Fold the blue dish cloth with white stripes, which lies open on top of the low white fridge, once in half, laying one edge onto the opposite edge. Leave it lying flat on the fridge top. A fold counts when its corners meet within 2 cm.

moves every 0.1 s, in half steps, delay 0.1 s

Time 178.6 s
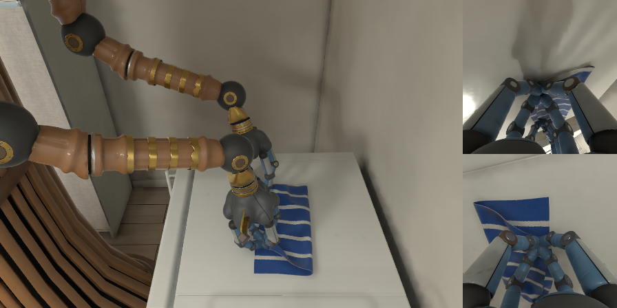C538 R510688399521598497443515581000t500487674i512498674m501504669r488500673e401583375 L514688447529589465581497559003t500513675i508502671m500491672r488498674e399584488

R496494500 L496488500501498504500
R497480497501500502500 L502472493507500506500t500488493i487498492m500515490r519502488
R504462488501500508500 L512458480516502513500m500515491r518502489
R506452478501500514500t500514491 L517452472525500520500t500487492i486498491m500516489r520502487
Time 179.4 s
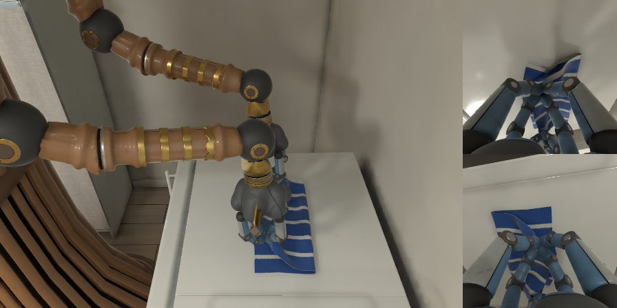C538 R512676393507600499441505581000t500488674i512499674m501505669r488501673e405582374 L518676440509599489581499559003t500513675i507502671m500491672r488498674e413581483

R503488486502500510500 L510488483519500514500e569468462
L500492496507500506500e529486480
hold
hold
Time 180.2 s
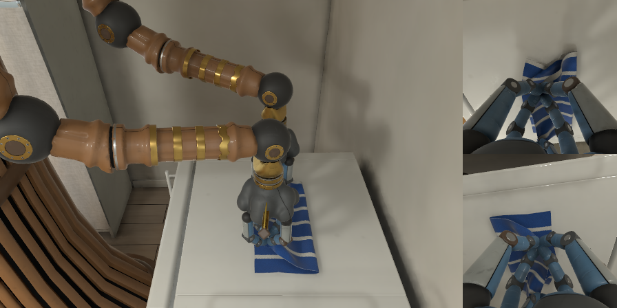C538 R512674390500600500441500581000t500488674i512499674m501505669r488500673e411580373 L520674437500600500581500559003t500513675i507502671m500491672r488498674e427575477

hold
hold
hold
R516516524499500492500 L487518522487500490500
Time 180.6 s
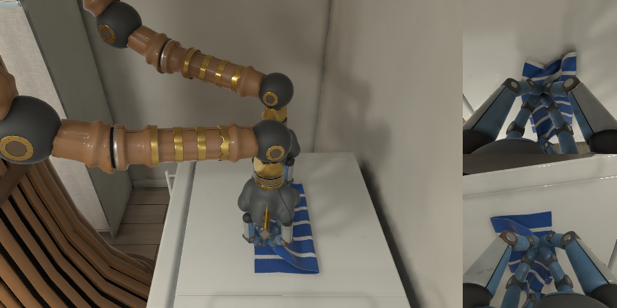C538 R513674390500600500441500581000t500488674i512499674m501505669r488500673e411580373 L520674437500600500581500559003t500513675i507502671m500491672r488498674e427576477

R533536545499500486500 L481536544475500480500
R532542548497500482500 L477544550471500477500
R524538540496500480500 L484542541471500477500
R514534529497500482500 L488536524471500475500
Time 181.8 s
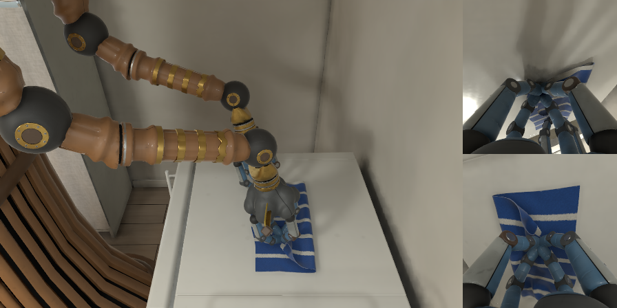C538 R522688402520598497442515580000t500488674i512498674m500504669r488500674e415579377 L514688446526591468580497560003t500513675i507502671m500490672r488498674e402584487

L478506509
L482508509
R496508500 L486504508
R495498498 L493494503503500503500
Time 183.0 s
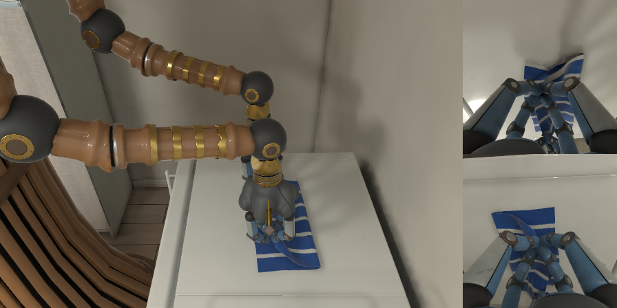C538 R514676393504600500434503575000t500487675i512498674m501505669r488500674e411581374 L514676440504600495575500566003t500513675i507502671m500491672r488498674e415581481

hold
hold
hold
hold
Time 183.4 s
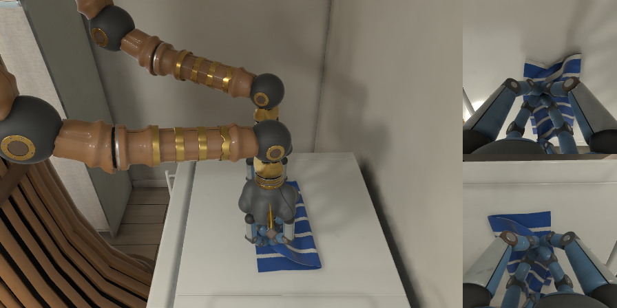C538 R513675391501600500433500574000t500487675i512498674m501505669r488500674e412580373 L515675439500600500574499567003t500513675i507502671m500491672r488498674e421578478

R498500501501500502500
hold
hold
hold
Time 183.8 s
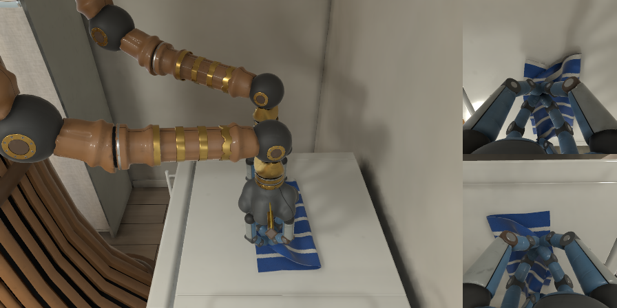C538 R513675391500600500433500574000t500487675i512498674m501505669r488500674e412580373 L515675439500600500574500567003t500513675i507502671m500491672r488498674e421578478

R518512523499496492500e517494515 L495514519487504490500
R537528545498492484500 L491532538477508479500
R540534553499490481500m499486491 L487540544473510474500
R533538545501492480500 L488538539473510474500
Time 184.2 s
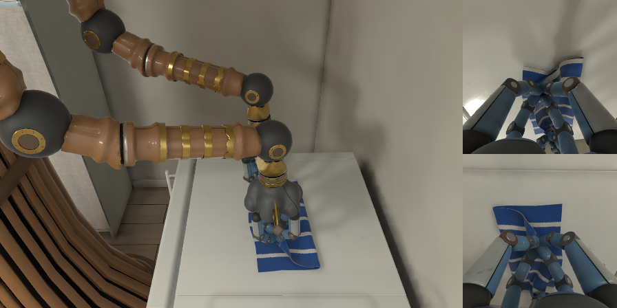C538 R518680397507600500430505571000t500487675i512498674m501505669r488500674e415579376 L515680444510599489577500564003t500513675i507502671m500491672r488498674e414581482

R521534532501494480500i477502484r523500485 L488534524473508476500
R510528520501494480500 L490528508477506479500
R504524511501496487500 L495522498486504486500
R500522506 L495520493495500493500
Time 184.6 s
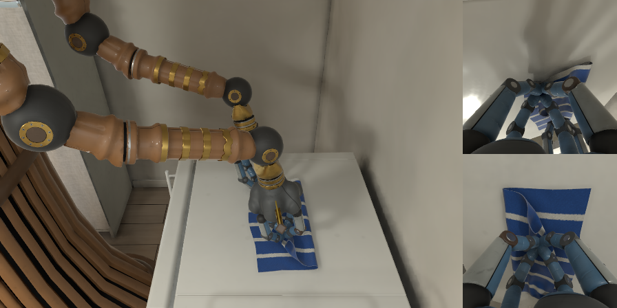C538 R523687404519598500428514568000t500487675i512498674m501504670r488500674e416578378 L513687447523593471580499560003t500513675i507502671m500490672r488498674e401584487

R500514504501500497500 L495512498499492498500
R496514501 L490510502500484500500
R496514501r523500484 L487510505500478500500
L482510509501472502500
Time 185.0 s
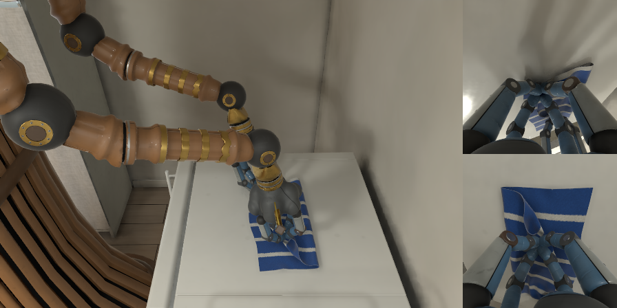C538 R524688405521598501428515568000t500487675i511498674m500504669r488500674e417578378 L513688447528592472575497566003t500513675i507502671m500490672r488498674e399584487

L480510510501468502500
L481510507499468503500
L481510507499474503500
L485510506501480502500
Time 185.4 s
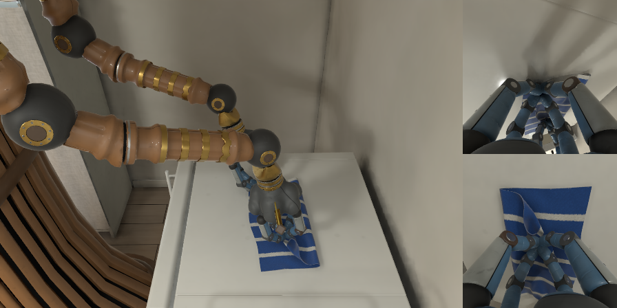C538 R524688405521598501428515568000t500487675i511497674m500504669r488500674e417578378 L510688449534592479558498581003t500513675i507502671m500490672r488498674e393585487

L488510503501488502500
hold
hold
R493498498 L494494500501500504500
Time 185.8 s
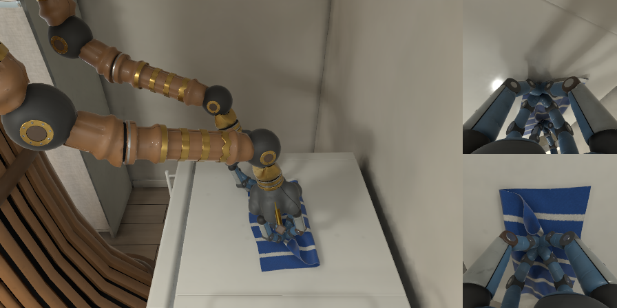C538 R524688405521598501428515568000t500487675i511497674m500504669r488500674e417578378 L510688449536592481552497585003t500513675i507502671m500490672r488498674e391586487

R491480495501500502500 L494478496503502507500
R485464484501500508500 L505460485508508516500
R476454471499500513500 L509452475516514524500t500487492i486498490m500517489r520502487
R472458462498500518500 L512456471519516527500t500485490i483498488m500519487r522502485
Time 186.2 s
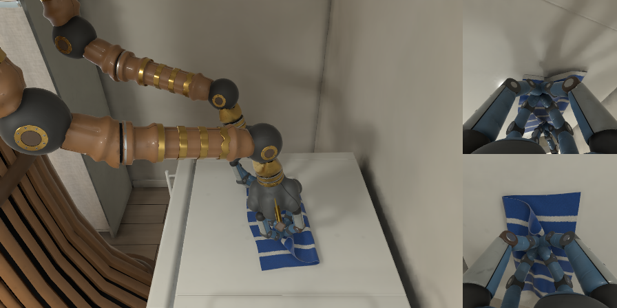C538 R522682403517599501428512568000t500487675i511497674m500504669r488500674e414579377 L510682447527595484556498583003t500513675i507502671m500490672r488498674e393586487

R469466461499500520500 L512466470520516529500
R473476464499500520500 L512476470518516529500
R474488467498500518500 L513484473517514528500
R484494481500500511500 L509490484512508519500
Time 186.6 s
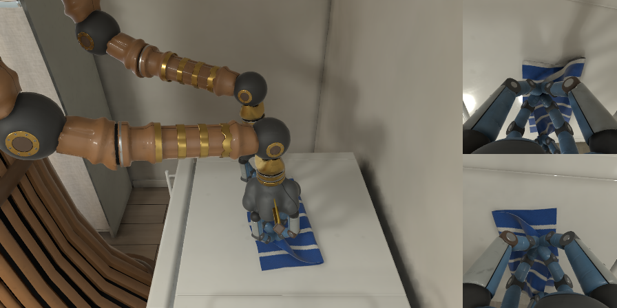C538 R516676394504600500427503568000t500487675i511497674m500504669r488500674e413580375 L512677441506600496566499575003t500513675i507502671m500491672r488498674e411582482

L500494496505504507500
R496496500
L496496501500500500500
hold
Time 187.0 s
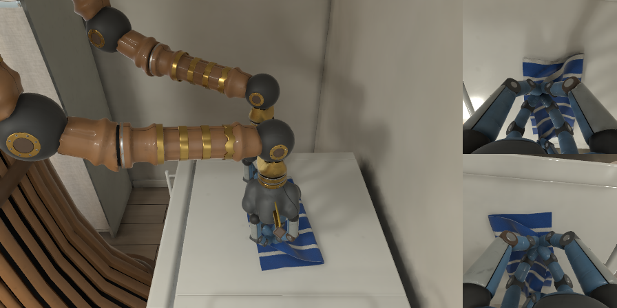C538 R514676392501600500427500568000t500487675i511497674m500504669r488500674e413580374 L512676440500600500568500573003t500513675i507502671m500491672r488498674e418579480

hold
hold
hold
hold
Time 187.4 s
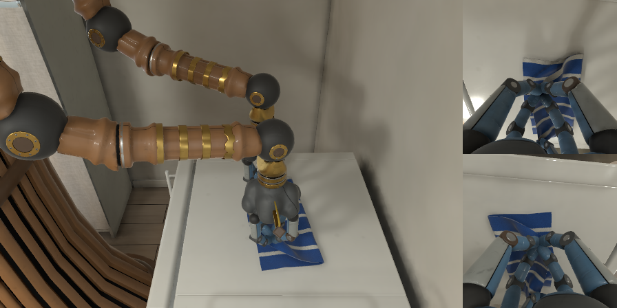C538 R514676392500600500427500568000t500487675i511497674m500504669r488500674e414580374 L513676440500600500568500573003t500513675i507502671m500491672r488498674e419579479

R491510499498498501500 L486508503500496500500
R487520499498494501500 L475520508500494500500
R485526500500492500500 L473528508499494498500
R486530501502494499500 L475530508499494498500
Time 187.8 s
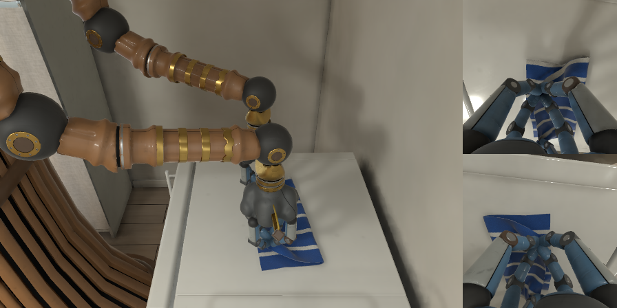C538 R513679392500600500425500566000t500487675i511497674m500504669r488500674e414580374 L510679441500600500566500575003t500513675i507502671m500491672r488498674e417580480

R489528504 L481526501
R491520506 L490522496
R492516507 L494518491
R491514510 L494514490
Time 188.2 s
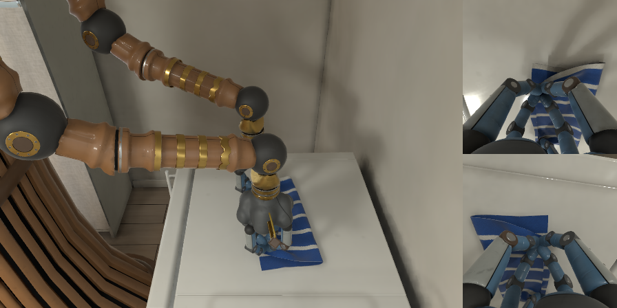C538 R511685393500600500423500564000t500487675i511497674m500504669r488500674e414580374 L507685441500600500564500577003t500513675i507502671m500491672r488498674e415580480

R492512512 L494512490
R494508511 L496508491
R497504508 L498504494
hold
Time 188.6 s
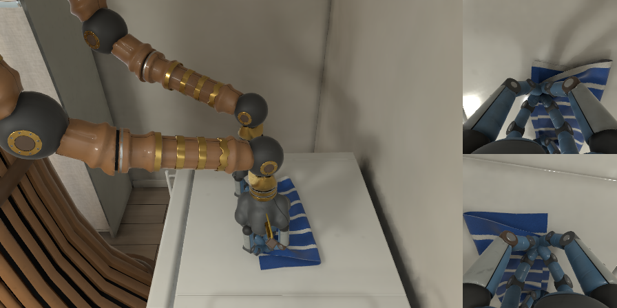C538 R510687395500600500423500564000t500487675i511497674m500504669r488500674e414580375 L506687439500600500564500577003t500513675i507502671m500491672r488498674e416580479

hold
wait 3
R499500498 L500500500
hold
hold
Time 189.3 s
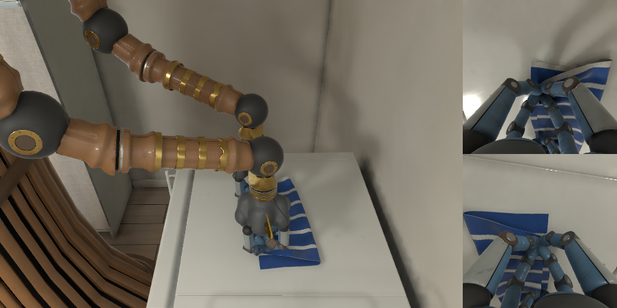C538 R510688395500600500423500564000t500487675i511497674m500504669r488500674e414580375 L506688438500600500564500577003t500513675i507502671m500491672r488498674e417580479

hold
hold
R497498503506500504500t500512492i480503486m500489493r520500486 L497500508
R493496505512498508500t500504498i492503495m500500501r508500495 L497504514
R491494504512498508500t500491503i509503503m500517508r491500503 L498510512
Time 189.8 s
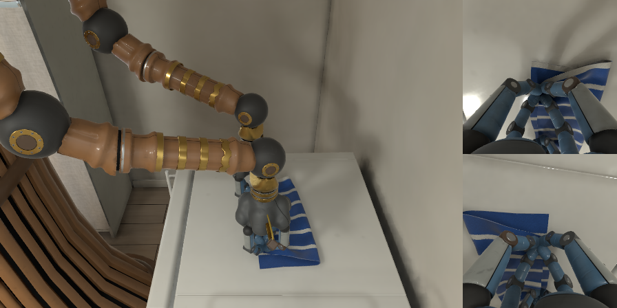C538 R510688396498600503423496564000t500487675i512497674m500504669r488500674e415579375 L506688439500600500564500577003t500513675i507502671m500491672r488498674e417580479

R491494504511500506500t500490504i511502504m499519509r489500504 L496514506
R492496497t500483504i518502504m499526509r482500505 L495514504
R493496488t500491503i508500503m500511504r492500503 Lt500486491
R495498483t500487502i509500501m500509501r492500501
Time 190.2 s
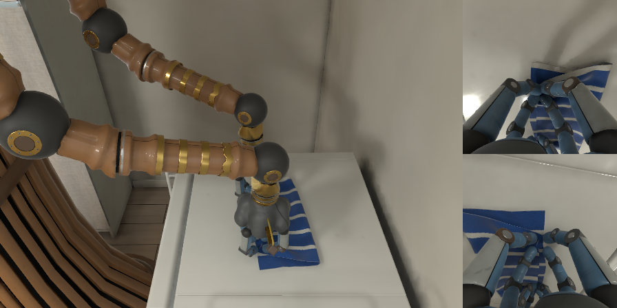C538 R508686396494599510423490563029t500477678i524500678m500525678r475500678e416579374 L506688440501600500564499577003t500512674i508501671m500490673r488498674e417580479

R496500478i502500501m500502500r498500500
R495500476t500486501i507500500m500507500r492500500
R496500474t500487501i506500500m500506500
R497502475t500488501
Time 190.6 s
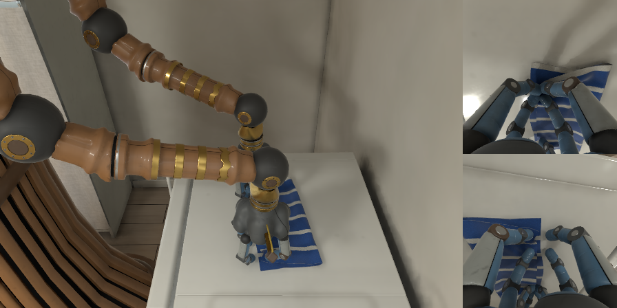C538 R507686391494599510423489563045t500467678i530500679m500531679r470500679e414580373 L506688440501600500564499577003t500512674i508501671m500490673r488497674e417580479

R499502481i503500500 L495512504499500503500
R498506490492500501500t500494502 L494502500493500505500t500492495i490499494m500512492r515503491
R499510498485500500500 L491494499488500507500t500502501i504499503m500498501r500503500
R496512501485500500500t500495503 L490492497486500508500t500512504i517498507m500485506r487502504
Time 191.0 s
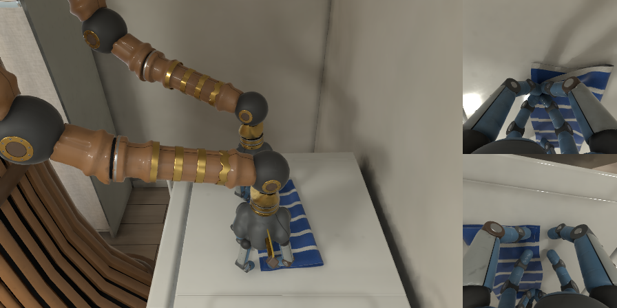C538 R507687387495600506423492563052t500463677i534500679m500534679r466500679e414580372 L506688440499600497564503577003t500513675i508502672m500490673r488498674e416580480

R494510502489500500500t500494503i496500499m500497499r504500499 L490492497487500505500t500511504i517498507m500486506r488502505
Rt500505499i484500494m500485494r515500494 L490494502493500503500t500516503i519499505m500484504r483501504
Rt500514494i474500487m500474487r526500487 L489498511t500510502i507500502m500494502r494500502
Rt500516493i474500487m500474487r526500487 L490500519t500514502i508500501m500492501r492500501
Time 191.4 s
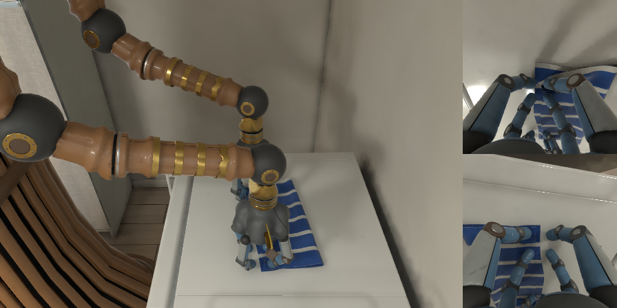C538 R507687388496600499423497564042t500466677i526500676m500527676r473500676e413580373 L504686440496599490564511576031t500526678i526500678m500475678r474500679e415581481

Rt500509497i487500494m500487494r513500494 L490500523t500510502i503500500m500497500r497500500
Rt500488507i522500510m500522510r477500510 L491500527t500514502i507500500m500492500r493500500
Rt500485509 L490500530t500512502
Rt500483509r478501509 L490500528t500510501
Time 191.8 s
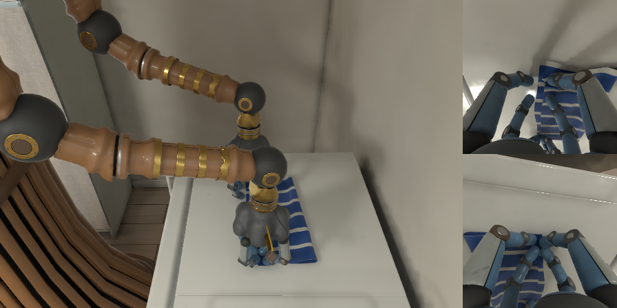C538 R507688387495600500423496564025t500476673i519500673m500520673r481499673e414580373 L503686445496599489564511576047t500536679i531500679m500469679r468500679e411582483

Rt500484507 L494502522
Rt500484506r492501503 L499502513t500504501i501500500
Rt500484506r493501503 L500502504t500502501
Rt500484506r493502503 Lt500501502
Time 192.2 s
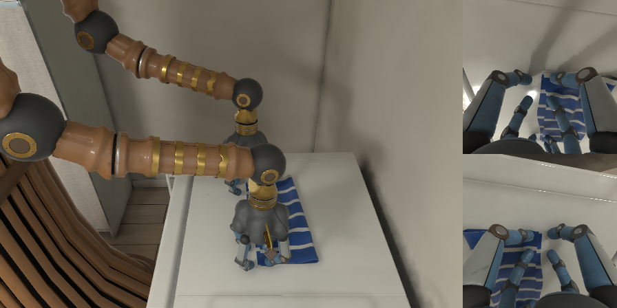C538 R507687388495600499423497564045t500470677i534500679m500534679r468499677e414580373 L501686448496599489564511576055t500540678i534500679m500465679r466500679e409582484

Rt500483506r493502503 Lt500501502
Rt500483506r492502503 Lt500501502
R496506495t500482505 L498500501t500501501
R496490495t500482505r493502502 L498488501t500501501
R497470497t500481505i503500500m500502500r491502502 L498470501t500504501i503500500m500497500r497500500
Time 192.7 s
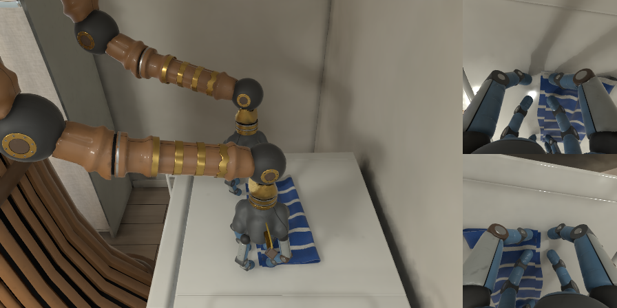C538 R507687388496600499423497563048t500467678i534500679m500535679r466499679e413580373 L501686448496599489564511576052t500536679i535500679m500465679r466500679e410582484

R494442502503502501500t500490501i504500500m500503500r496500500 L496442495t500502500
R491418506t500506497i504500500m500504500r500499499 L490422491502500499500t500500499i503500500r497500500
R484408508504500499500t500509496i505500500m500505500r500499498 L487410488504500499500t500501499i504500500m500496500r495500500
R483408511t500509497i504500500m500505500 L486410486504500499500t500501499i503500500m500497500r497500500
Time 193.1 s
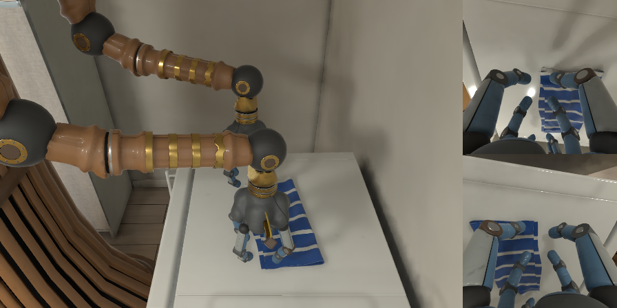C538 R506675388496600501423496564068t500449682i537500679m500537679r459501680e408582372 L501674447497599490564510576057t500539680i537500679m500463679r463500679e405583485

R482418509504500500500t500501498i506500500m500506500r497500499 L486418486504500500500t500505500i506500500m500494500r494500500
R482430509504500500500t500500499i504500500m500503500 L484432487504500500500t500502500i503500500m500497500r498500500
R482448509503500501500t500496500i505500500m500505500r495500500 L483450485504500500500t500505500i506500500m500494500r494500500
R482464509503500501500 L482466488t500504500
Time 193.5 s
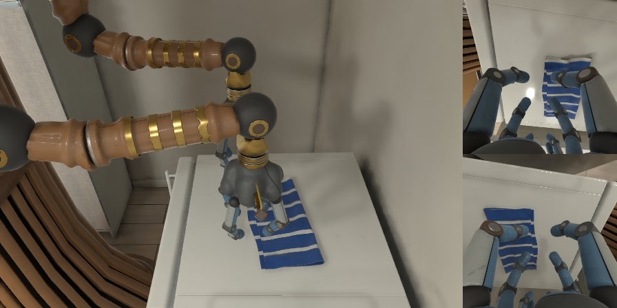C538 R503657390498600504423496564067t500457679i543500679m500543679r458500679e401583372 L498656445498600493564506577065t500542679i542500679m500458679r458500679e401584485

R487482505 L489482494
hold
hold
hold
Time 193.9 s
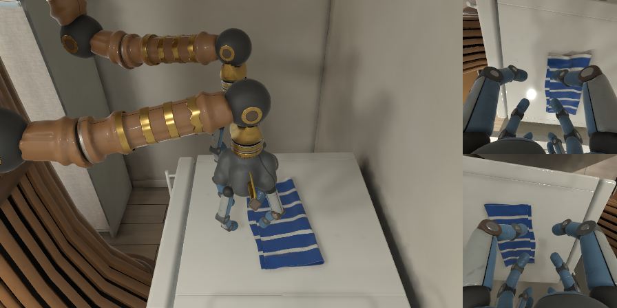C538 R500652391497600505423495564073t500454679i546500679m500546679r454500679e399584372 L496652443498600494564506577073t500546679i546500679m500454679r454500679e399584485

R498498501
hold
hold
hold
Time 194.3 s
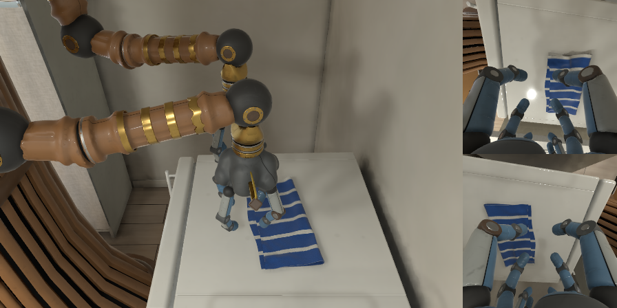C538 R500652391497600505423495564073t500454679i546500679m500546679r454500679e399584372 L496652443498600494564506577073t500546679i546500679m500454679r454500679e400584485

hold
hold
hold
hold
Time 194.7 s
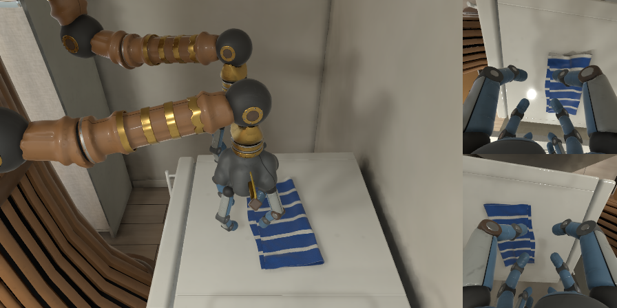C538 R500652391497600505423495564073t500454679i546500679m500546679r454500679e399584372 L496652443498600494564506577073t500546679i546500679m500454679r454500679e400584485

hold
hold
hold
hold
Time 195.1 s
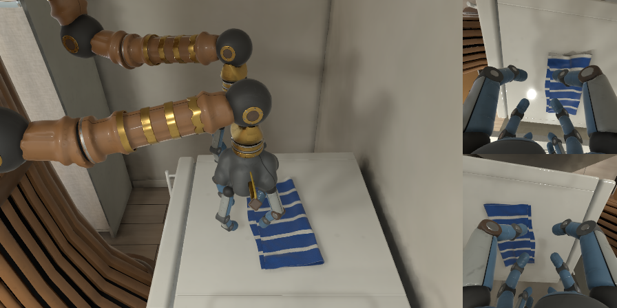C538 R500652391497600505423495564073t500454679i546500679m500546679r454500679e399584372 L496652443498600494564506577073t500546679i546500679m500454679r454500679e400584485

done
